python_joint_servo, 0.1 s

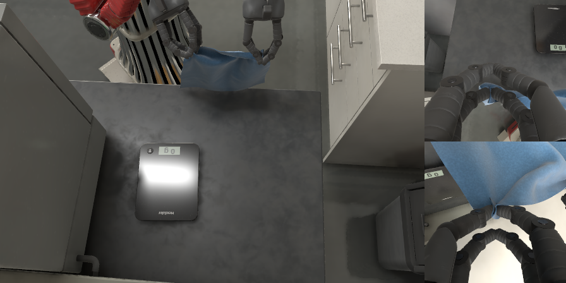R joints 24 -3 -27 131 -28 -103 -40, 529 -142 251, 82 -18 -55, 43 82 38, 0, tips 18 -6 147, 18 8 146, -18 4 148, -18 -4 148. L joints 87 21 -80 84 -108 64 -67, 653 -23 248, 43 -39 -81, -66 -75 1, 0, tips 18 2 147, 18 -6 148, -18 -13 146, -18 1 147. Torso joints 459. Camera 990 -412 1040, -29 19 -94, 65 76 -5
right.servo_j([0.423, -0.059, -0.470, 2.289, -0.489, -1.799, -0.705])
right.gripper.move(0.000)
right.move_thumb(0.018, -0.006, 0.147)
right.move_index(0.018, 0.008, 0.146)
right.move_middle(-0.018, 0.004, 0.148)
right.move_ring(-0.018, -0.004, 0.148)
left.servo_j([1.522, 0.370, -1.390, 1.468, -1.892, 1.122, -1.174])
left.gripper.move(0.000)
left.move_thumb(0.018, 0.002, 0.147)
left.move_index(0.018, -0.006, 0.148)
left.move_middle(-0.018, -0.013, 0.146)
left.move_ring(-0.018, 0.001, 0.147)
torso.move(0.459)

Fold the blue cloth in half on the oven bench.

right.servo_j([0.415, -0.011, -0.390, 2.209, -0.413, -1.714, -0.703])
right.move_thumb(0.019, 0.016, 0.135)
right.move_index(0.018, -0.023, 0.128)
right.move_middle(-0.018, -0.029, 0.127)
right.move_ring(-0.018, 0.029, 0.127)
left.servo_j([1.493, 0.260, -1.405, 1.289, -1.900, 1.063, -1.250])
left.move_thumb(0.018, -0.033, 0.120)
left.move_index(0.018, 0.044, 0.104)
left.move_middle(-0.018, 0.035, 0.110)
left.move_ring(-0.018, -0.044, 0.105)
